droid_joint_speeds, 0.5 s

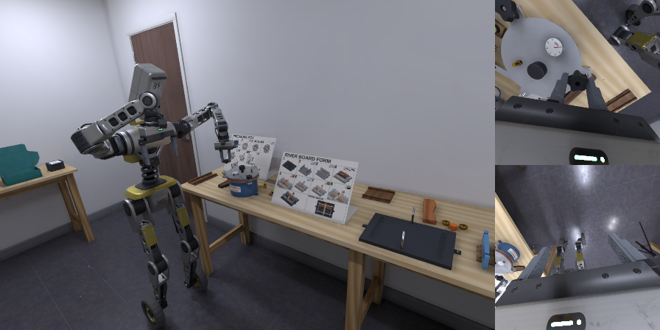R joints 110 32 -80 71 -79 115 -137, 498 -199 438, 0 0 -100, 0 -100 0, 110. L joints 31 107 -39 137 -85 75 155, 259 358 218, 0 0 -100, -89 -46 0, 34. Torso joints 474. Base. Camera 1350 -690 699, -62 71 -33, 77 64 -9

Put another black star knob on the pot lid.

[0.00, 0.00, 0.00, 0.01, 0.00, 0.00, 0.00, 0.00, 0.00, 0.01, 0.00, 0.00, 0.00, 0.00, 0.00, 0.78, 0.000, -0.082, 0.000, 0.000]
